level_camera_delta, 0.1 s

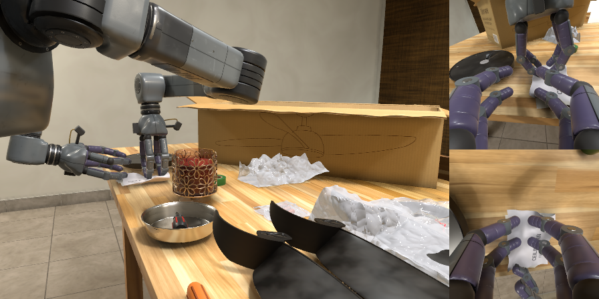R -212 276 1099, 7 99 -15, 39 -16 -91, 12, tips 22 -15 176, 22 16 176, -22 15 176, -22 -15 175. L -316 253 1105, 84 26 48, 47 11 -88, 40, tips 22 30 176, 22 -29 176, -22 -30 176, -22 30 176. Camera 296, 0 18 98, 100 0 0

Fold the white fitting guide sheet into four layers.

R500502500500500500504t500497502i500499500m500500500r500500500 L503500505500500500499i500500500m500500500r500500500
